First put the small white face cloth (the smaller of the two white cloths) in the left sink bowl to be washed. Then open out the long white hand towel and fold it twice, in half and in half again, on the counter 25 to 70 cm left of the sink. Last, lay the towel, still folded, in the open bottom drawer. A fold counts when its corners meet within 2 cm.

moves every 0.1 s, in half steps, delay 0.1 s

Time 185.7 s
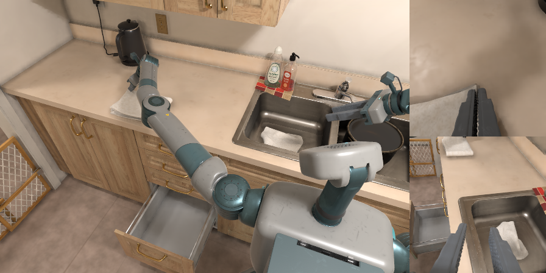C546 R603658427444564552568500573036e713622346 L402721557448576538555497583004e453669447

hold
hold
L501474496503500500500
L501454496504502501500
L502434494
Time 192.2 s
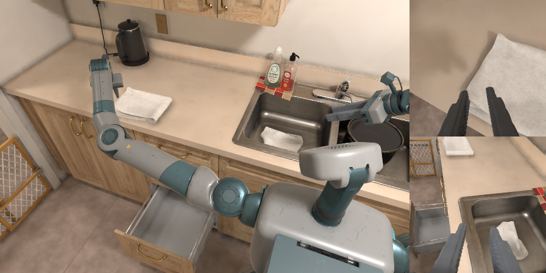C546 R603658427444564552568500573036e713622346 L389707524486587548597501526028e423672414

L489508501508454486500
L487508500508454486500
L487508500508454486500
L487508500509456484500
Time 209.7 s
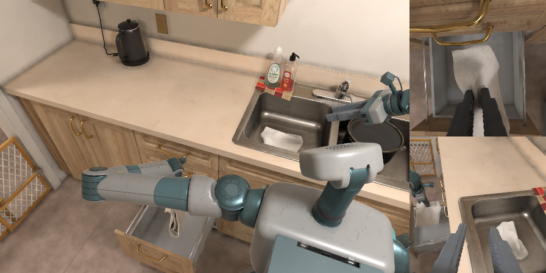C546 R603658427444564552568500573036e713622346 L463803443495599516595509471012e413686389

L563584467494500488500
L537548478
hold
hold
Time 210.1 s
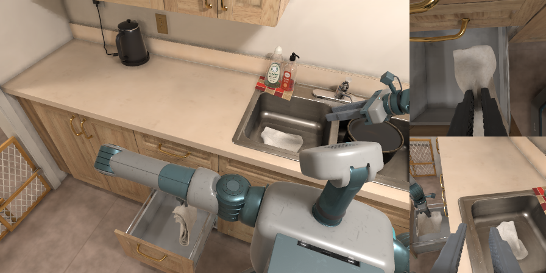C546 R603658427444564552568500573036e713622346 L471814439500599514596504471012e419685405

hold
hold
hold
hold
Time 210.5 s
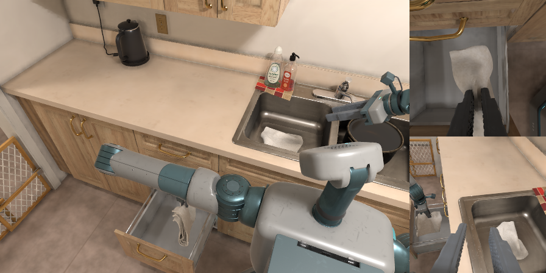C546 R603658427444564552568500573036e713622346 L471815439500599514596504471012e419685405

hold
L502498501
hold
hold
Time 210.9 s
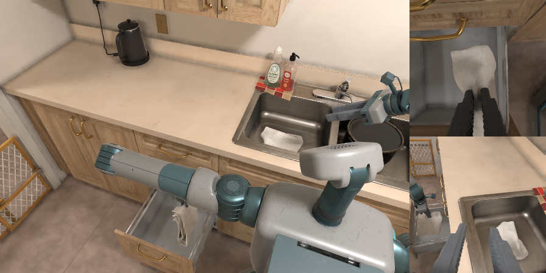C546 R603658427444564552568500573036e713622346 L471815439500599514596504471012e419685406

hold
hold
L501498498
R502508497e499510502 L501506498e500510500
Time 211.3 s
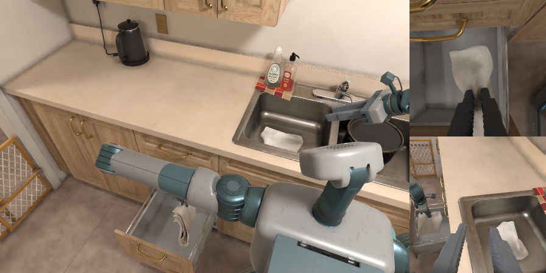C546 R603658427444564552568500573036e713622346 L471815440500599514596504471012e419685406

R502522497e499524502 L501522498e500524500
R502542497e499542502 L501540498e500542503
R500558497e500554503 L501556498e504554508
R500566497e499560504 L501564498e504560511
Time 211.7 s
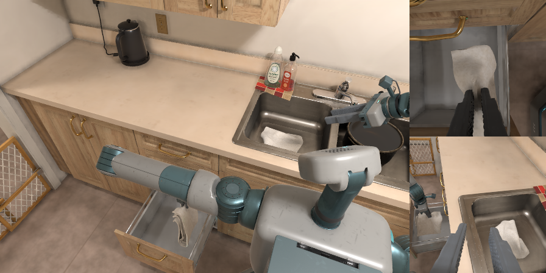C546 R603663427444564552568500573036e713627346 L471820440500599514596504471012e420690406

R500566497e499562504 L501566498e506562509
R502564497e500564503 L501562498e504562505
R502558497e500562503 L500558497e502560501
R502558497e500560503 L500556497e500558500
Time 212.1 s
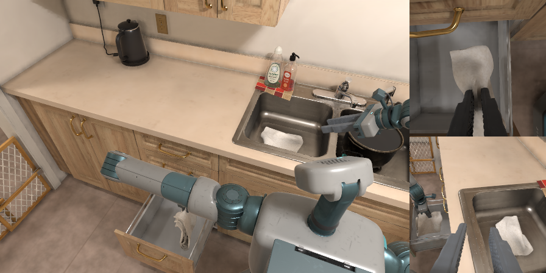C546 R603674427444564552568500573036e713637346 L471831440500599514596504471012e420699408

R502554497e500558503 L501552498e498556499
R502554497e500556503 L501554498e500556500
R500552497e500556503 L501552498e500556500
R500548497e498554503 L501550498e498554496
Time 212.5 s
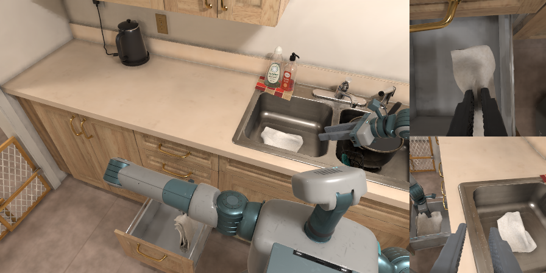C546 R603683427444564552568500573036e713645346 L471839439500599514596504471012e420708408

R500540497e496550502 L500538500e493552487
Re497534500
hold
hold
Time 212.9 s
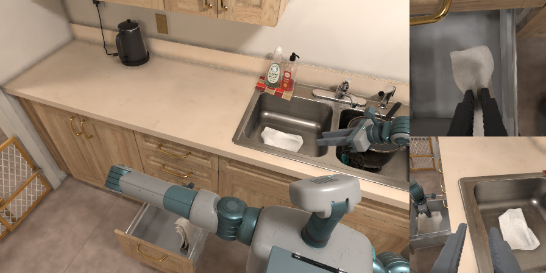C546 R603688427444564552568500573036e712652346 L471844440500599514596504471012e419714406

hold
hold
hold
hold
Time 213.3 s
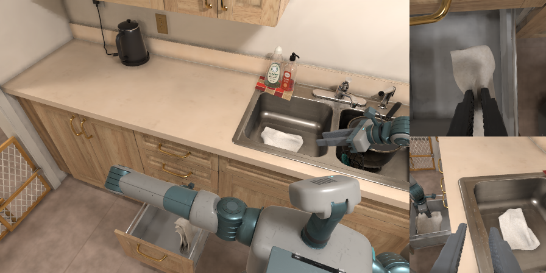C546 R603688427444564552568500573036e712652346 L471844440500599514596504471012e419714406

hold
L509530494501500498500
L519560489502500497500
L525588484504502495500e543548568
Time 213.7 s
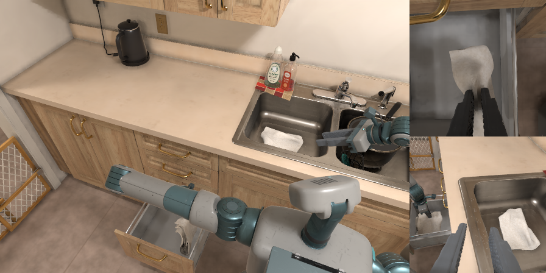C546 R603688427444564552568500573036e713652346 L472848439501599515596503471012e421716409

L529596482505502494500e542562560
L527600481503502492500e542572550
R501498496 L521600483503500492500
L492588497502500497500
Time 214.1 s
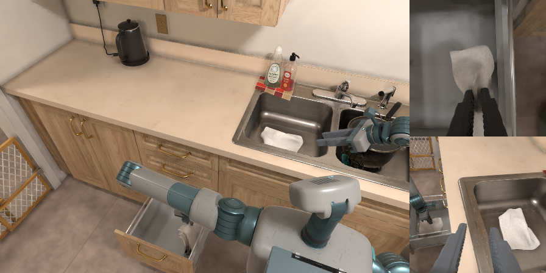C546 R603688427444564552568500573036e712652346 L476863437504599516596501470012e428725419

L463576512503500502500
L439566524504500505500
L426562531504500505500
L419558534504500505500
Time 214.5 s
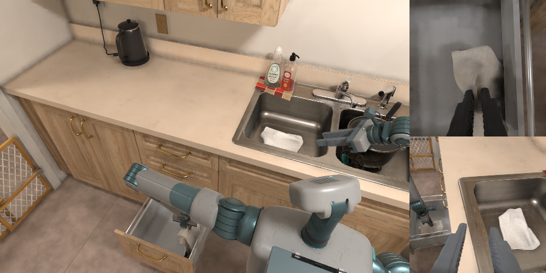C546 R603688427444564552568500573036e713652346 L469875440502598518596503471012e431732421

L418558535504500508500
L416558534504500508500
L416558534504500508500e523540513
L418560535504500508500
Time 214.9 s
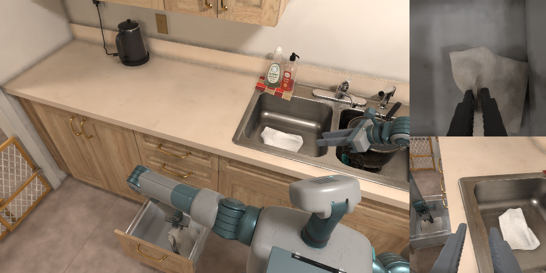C546 R603688427444564552568500573036e713652346 L456885445499598519595507471012e434738422

L419560534
L419562534502500507500
L419560534502500507500
L419560534502500507500
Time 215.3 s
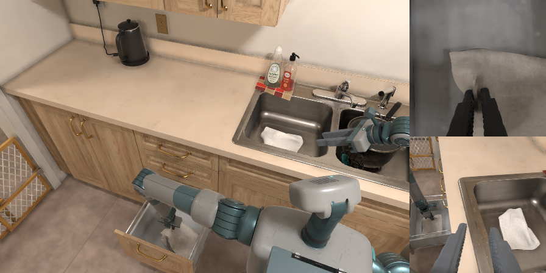C546 R603688427444564552568500573036e713652346 L443895451496598520595510471012e438746423

L422560533504500508500
L437566527
L457574517504500505500
L481574505
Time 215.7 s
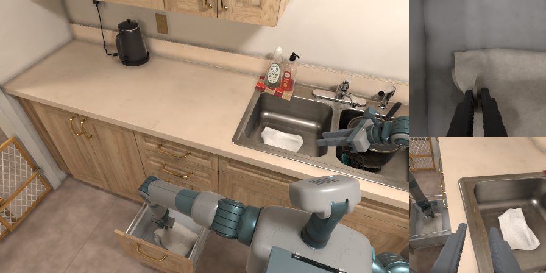C546 R603688427444564552568500573036e713652346 L433906456494597521595512471012e443758421

L500566497
L509552494
L513538493
hold
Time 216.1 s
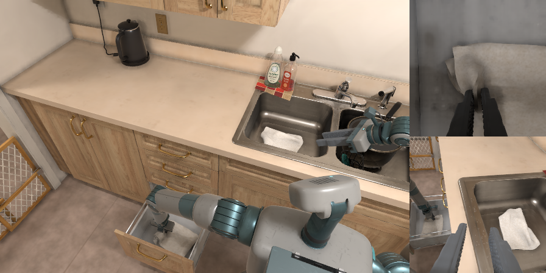C546 R603688427444564552568500573036e713652346 L433916455493597522595513471012e449769417

L505510496
hold
hold
hold
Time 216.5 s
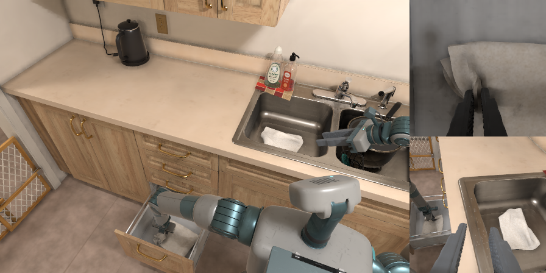C546 R603688427444564552568500573036e713652346 L433917455493597522595514471012e450770417

L500494500500500500532
L497490500
L494484501
L494478501
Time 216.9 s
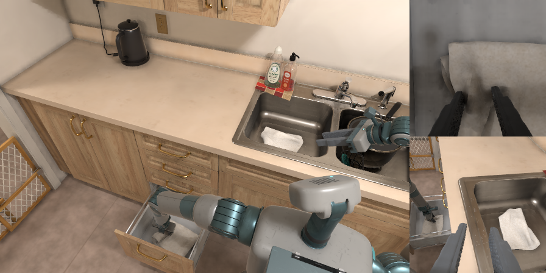C546 R603688427444564552568500573036e713652346 L433916455493597522595514471044e449769417

L496468499
L498456496
L499436492
L503416490
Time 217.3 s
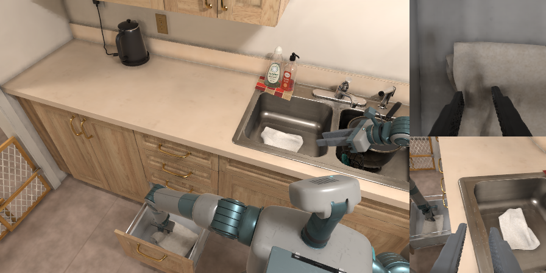C546 R603688427444564552568500573036e713652346 L433910455493597522595514471044e445763419

L509392479496502502500
L516376467489504501500e447366527
L522364454484506501500e445358519
L523362444482506501500e441362495
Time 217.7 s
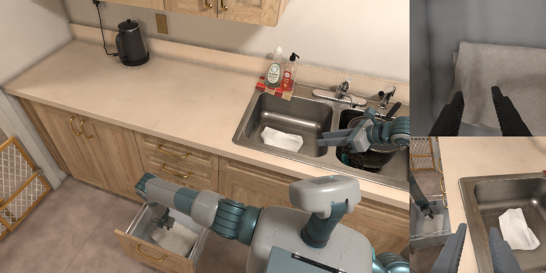C546 R603688427444564552568500573036e713652346 L435893452492598519594514469044e436743422

L525360441482506501500e438370473
L527362438480508500500e433384443
L531362440480508500500e433400423
L531368443480508500500
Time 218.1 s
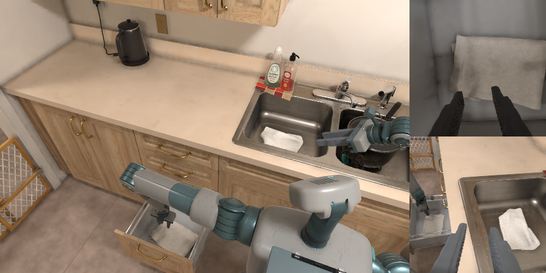C546 R603688427444564552568500573036e713652346 L438871443491599510593512464044e425724415

L524402458484506501500
L515442477
L507476490
hold
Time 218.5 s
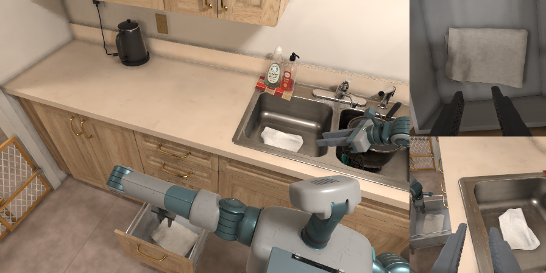C546 R603688427444564552568500573036e713652346 L441859438491600504592510461044e420716407

hold
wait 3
L498498499
hold
L498498499
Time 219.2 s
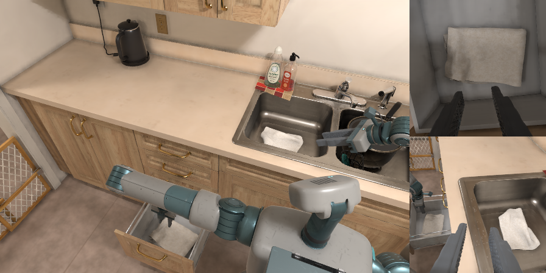C546 R603688427444564552568500573036e713652346 L441859438491600504592510461044e420716407

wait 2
L497510508500514503486
L495522516501528506500
L493534525500540507500
L495538529501546508500
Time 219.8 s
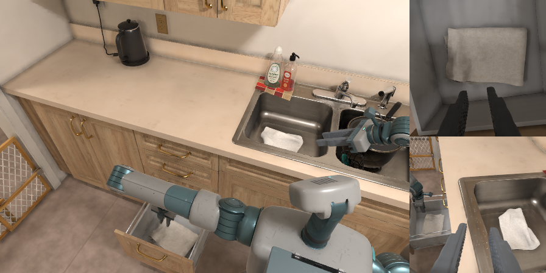C546 R603688427444564552568500573036e713652346 L440861439490599504588511454030e422718410

L493538530501548508500
L495538529501548508500
L494538528501548508500
L494538531501546508500
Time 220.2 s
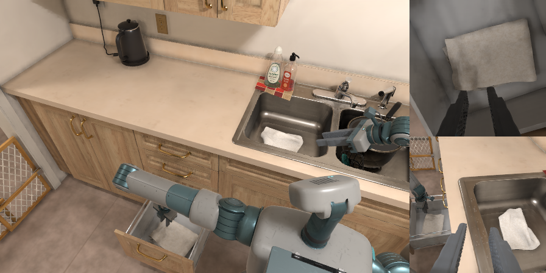C546 R603688427444564552568500573036e713652346 L439868444487599507573514433030e425723415

L494538531503546510500
L494538531503546510500
L494540528503546510500
L494538528500546510500
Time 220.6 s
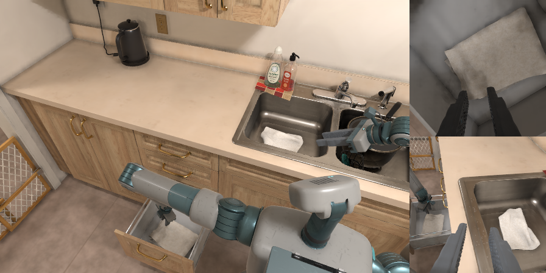C546 R603688427444564552568500573036e713652346 L438874449485598512553518417030e429729419

L495538529500548510500
L495538529500548510500
L494538531503548510500
L494538531503546510500
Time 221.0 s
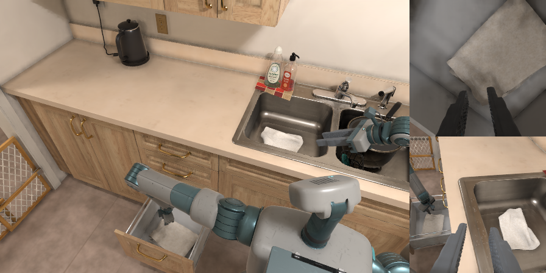C546 R603688427444564552568500573036e713652346 L437881453484597515529520406030e433734423

L494538531503546510500
L495538529501546508500
L495538529501546508500
L495538529501546508500
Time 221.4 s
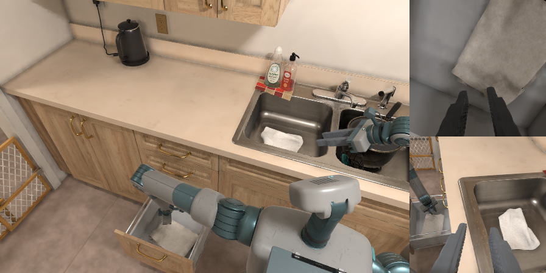C546 R603688427444564552568500573036e713652346 L436887458484597520504521402030e437740425

L495538529501548508500
L497538530503548510500
L497538530503546510500
L497538528503546510500
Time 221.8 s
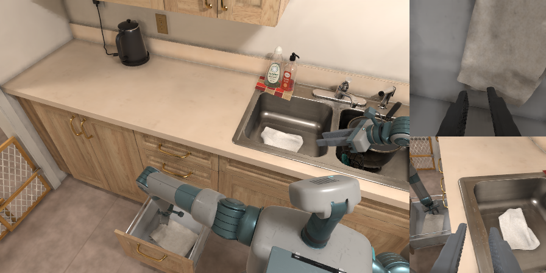C546 R603688427444564552568500573036e713652346 L435894463485596525478521405030e442747427

L497536528501544508500
L496532525501540508500
L497526520500534507500
L498520516501526506500
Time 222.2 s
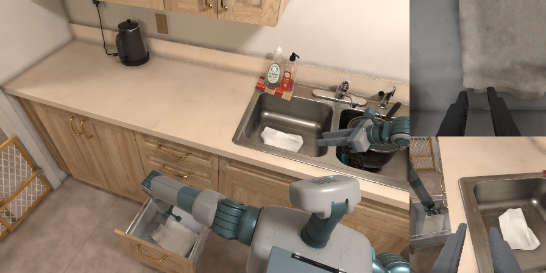C546 R603688427444564552568500573036e713652346 L435900468487595529455520413030e445754426

hold
hold
hold
hold
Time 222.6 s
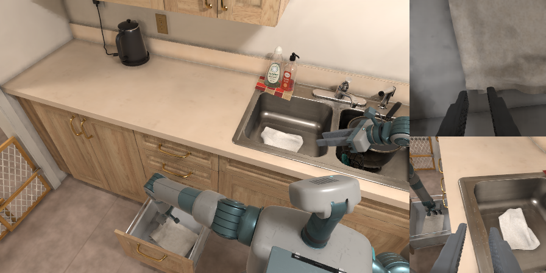C546 R603688427444564552568500573036e713652346 L435902469488595530447519417030e446756426

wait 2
L504510508498500503500
L506524515495500504500
L511544526490500507500
L510558533487498507500
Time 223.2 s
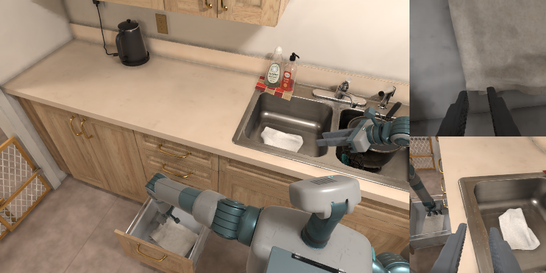C546 R603688427444564552568500573036e713652346 L435904470487595528447517417030e452760429

L514560538488498509500
L510556536
L511546526
L507538513
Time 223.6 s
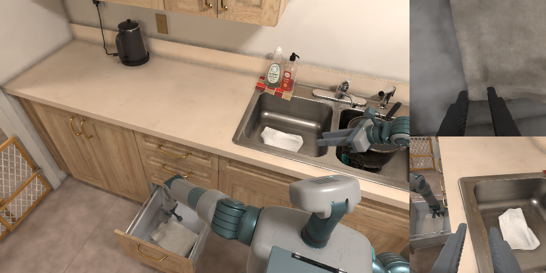C546 R603688427444564552568500573036e712652346 L436914475484596522448510415030e470773432

L506526505
hold
hold
L500500500
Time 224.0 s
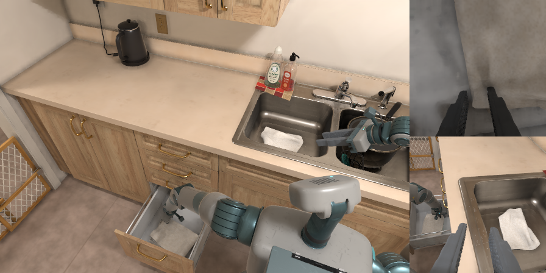C546 R603688427444564552568500573036e713652346 L437919476483596522447510416030e474780428

hold
hold
hold
hold
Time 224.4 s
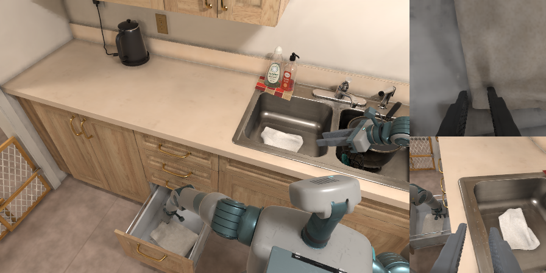C546 R603688427444564552568500573036e713652346 L437919476483596522447510416030e474780428

hold
hold
L500496497
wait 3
L501496498501500498470
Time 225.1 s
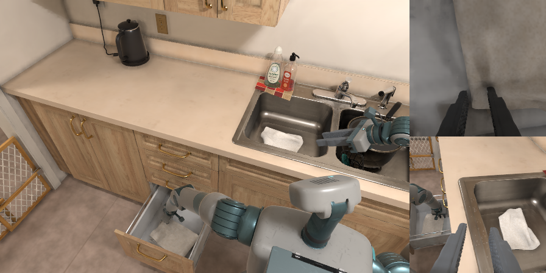C546 R603688427444564552568500573036e713652346 L437919476483596522447510416030e474780428

L501500498
L501502498
hold
L500502500
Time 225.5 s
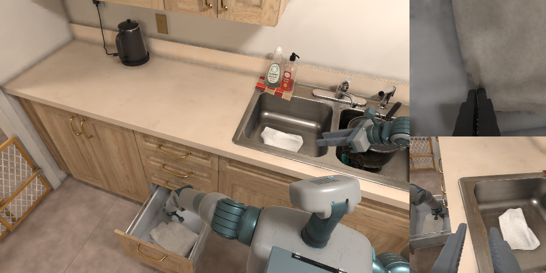C546 R603688427444564552568500573036e712652346 L437919476483596522447511416003e474781427

hold
hold
hold
hold
